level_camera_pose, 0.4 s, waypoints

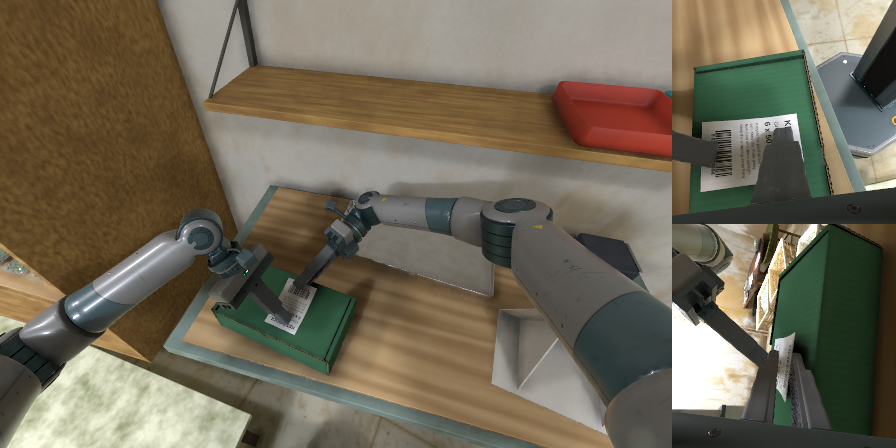R -82 603 382, -67 32 -67, 14 94 31, 14. L -114 610 302, 49 85 -21, -41 1 -91, 0. Base. Head 0 46. Camera 1539, 0 72 69, 100 0 0
R480651346433532433514594531014 L472652326549585479459501409000 B500500500 E500500

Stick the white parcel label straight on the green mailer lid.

R480649346433533434514594531012 L472653325549585479459501409000
